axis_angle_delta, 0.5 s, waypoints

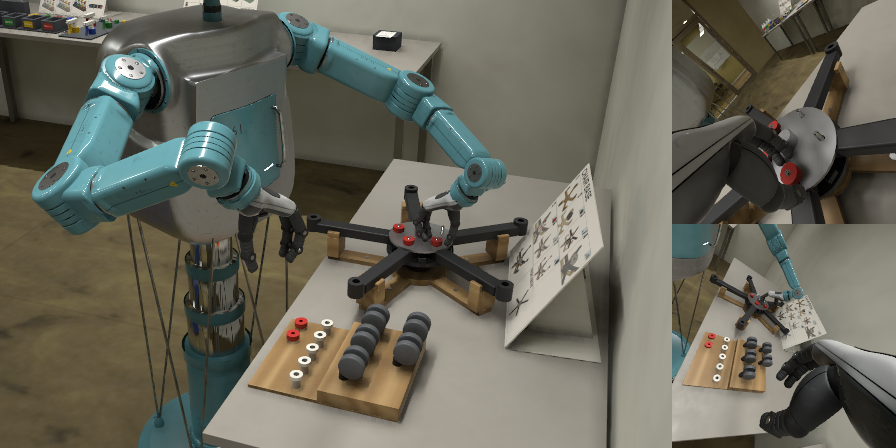R 473 -345 369, 0 0 -100, 26 97 0, 46, tips 15 16 125, 23 77 125, 6 77 126. L 426 305 111, 0 0 -100, 100 2 0, 37, tips 15 -21 124, 24 -72 125, 6 -73 125. Base. Camera 1126 -1109 941, -51 73 -46, 81 58 2

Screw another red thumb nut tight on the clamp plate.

right position: 0.0 0.1 0.1; rotation: -0.28 -0.96 0.00 0.3; thumb: 0.0 0.0 0.0; index: 0.0 0.0 0.0
left position: 0.1 -0.1 -0.3; rotation: 0.00 -0.02 1.00 60.6; gripper: 3.6; thumb: 0.0 -0.1 0.0; index: 0.0 0.0 0.0; middle: 0.0 0.1 0.0
base: 0.0 0.0 0.0
